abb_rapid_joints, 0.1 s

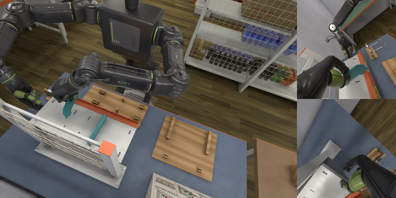R joints 94 52 -99 78 121 -71 109, 547 -208 990, 1 92 -39, 4 -39 -92, 30, tips 15 24 124, 23 69 126, 6 69 126, -10 40 66, -22 40 59. L joints 96 22 -80 89 96 -61 -9, 502 -49 1081, 11 -3 -99, -25 97 -6, 0, tips 15 -41 124, 23 -54 125, 6 -54 124, -10 -43 56, -22 -41 51. Torso joints 416. Base. Camera 734 313 1632, -55 -11 -83, -36 93 11
T_ROB_R: MoveAbsJ [94.4,51.7,-99.2,78.2,121.4,-70.9,108.9], vmax, fine, tool0;
T_ROB_R: g_MoveTo 30.1;
T_ROB_R: Set_thumb [15.0,24.1,124.3];
T_ROB_R: Set_index [23.3,69.2,125.9];
T_ROB_R: Set_middle [5.9,69.3,125.6];
T_ROB_R: Set_ring [-9.7,39.8,66.1];
T_ROB_R: Set_little [-21.7,39.5,59.3];
T_ROB_L: MoveAbsJ [95.7,22.1,-80.1,89.0,95.5,-61.4,-9.2], vmax, fine, tool0;
T_ROB_L: g_MoveTo 0.0;
T_ROB_L: Set_thumb [14.7,-40.9,123.9];
T_ROB_L: Set_index [22.6,-53.6,125.3];
T_ROB_L: Set_middle [5.6,-53.7,124.4];
T_ROB_L: Set_ring [-9.8,-43.1,55.7];
T_ROB_L: Set_little [-21.7,-41.4,50.9];
Set_torso [416.5];
Set_base [0.0,0.0,0.0];

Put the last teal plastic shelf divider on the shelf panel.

T_ROB_R: g_MoveTo 30.4;
T_ROB_R: Set_thumb [15.2,24.2,124.3];
T_ROB_R: Set_index [23.1,69.4,125.9];
T_ROB_R: Set_middle [5.8,70.2,125.6];
T_ROB_R: Set_ring [-9.8,39.7,66.1];
T_ROB_R: Set_little [-21.3,39.5,58.7];
T_ROB_L: MoveAbsJ [93.2,19.7,-77.2,80.7,101.6,-64.5,-25.5], vmax, fine, tool0;
T_ROB_L: Set_thumb [17.2,-59.3,115.9];
T_ROB_L: Set_index [21.4,-44.1,121.4];
T_ROB_L: Set_middle [5.3,-45.7,120.1];
T_ROB_L: Set_ring [-10.0,-42.5,55.8];
T_ROB_L: Set_little [-21.0,-40.5,51.8];
